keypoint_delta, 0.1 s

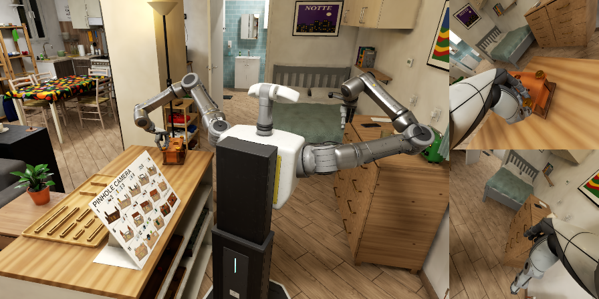R 609 481 1350, 0 100 0, 49 0 87, 104, tips 9 -10 133, 25 112 135, 7 113 135, -11 113 131. L -365 693 1508, 0 100 0, -64 0 -77, 12, tips 16 -36 133, 26 -68 135, 6 -62 133, -11 -47 60. Base. Camera 808, 0 42 91, 100 0 0

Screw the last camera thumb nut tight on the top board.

R500500500500500501500500501 L499500500506500506496500494t500497499i500502500m500500500r500500500 B500500500
